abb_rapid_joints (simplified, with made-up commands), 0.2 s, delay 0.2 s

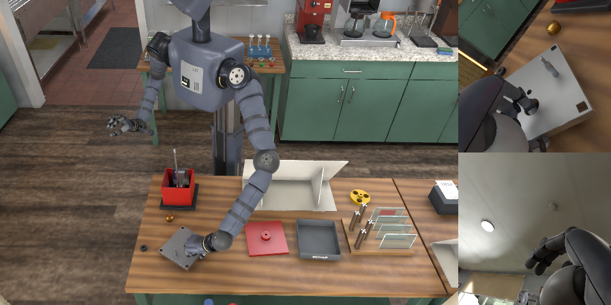R joints -32 38 -16 94 33 75 -9, 360 -302 1012, 99 17 1, -2 3 100, 26, tips 15 26 124, 24 68 125, 7 67 125, -10 40 66, -21 40 59. L joints 40 48 -66 51 122 -60 -105, 497 351 812, 2 -8 -100, -18 98 -8, 13, tips 14 -28 124, 17 -69 125, 7 -44 63, -10 -42 57, -22 -41 52. Torso joints 841. Base. Camera 1034 929 2000, -59 -47 -65, -63 78 1
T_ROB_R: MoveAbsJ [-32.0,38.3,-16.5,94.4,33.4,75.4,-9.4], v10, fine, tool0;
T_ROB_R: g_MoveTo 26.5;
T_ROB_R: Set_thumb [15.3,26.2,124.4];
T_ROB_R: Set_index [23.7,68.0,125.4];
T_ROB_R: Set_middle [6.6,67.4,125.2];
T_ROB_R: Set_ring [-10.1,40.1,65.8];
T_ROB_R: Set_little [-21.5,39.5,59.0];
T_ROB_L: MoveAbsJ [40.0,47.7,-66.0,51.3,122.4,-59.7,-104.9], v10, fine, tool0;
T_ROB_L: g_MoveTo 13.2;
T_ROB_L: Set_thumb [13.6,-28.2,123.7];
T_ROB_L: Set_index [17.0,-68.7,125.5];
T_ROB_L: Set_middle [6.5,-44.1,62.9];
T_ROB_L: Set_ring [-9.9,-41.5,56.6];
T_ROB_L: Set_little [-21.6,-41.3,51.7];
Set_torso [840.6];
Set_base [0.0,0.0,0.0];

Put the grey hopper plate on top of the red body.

T_ROB_R: MoveAbsJ [-32.1,38.3,-16.5,94.3,33.4,75.5,-9.4], v10, fine, tool0;
T_ROB_R: g_MoveTo 26.9;
T_ROB_R: Set_thumb [15.7,25.8,124.4];
T_ROB_R: Set_index [23.8,68.1,125.4];
T_ROB_R: Set_ring [-10.2,40.6,65.3];
T_ROB_R: Set_little [-21.3,39.5,58.7];
T_ROB_L: MoveAbsJ [40.0,48.3,-65.7,52.1,122.6,-59.9,-104.6], v20, fine, tool0;
T_ROB_L: g_MoveTo 0.0;
T_ROB_L: Set_thumb [20.1,-64.1,107.8];
T_ROB_L: Set_index [22.0,-30.7,107.5];
T_ROB_L: Set_middle [6.5,-44.6,62.4];
T_ROB_L: Set_ring [-10.3,-42.9,55.8];
T_ROB_L: Set_little [-21.5,-41.9,51.1];
